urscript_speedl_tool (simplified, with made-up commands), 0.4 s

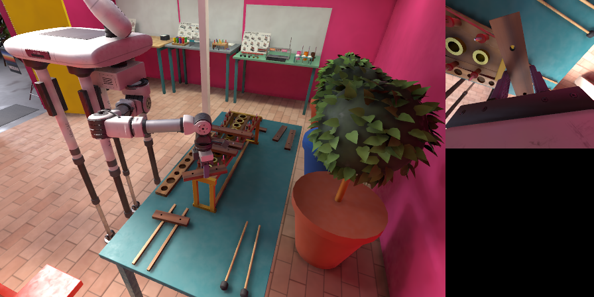R -66 650 755, 0 100 -1, 30 -1 -95, 41. Base. Camera 933, 1 58 82, 100 -1 0

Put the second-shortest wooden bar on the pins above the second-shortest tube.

speedl(in_tool([0.109, -0.229, -0.035, -0.02, -0.01, 1.17]), a=5)
rq_move(190)
set_base([0.000, 0.000, 0.000])
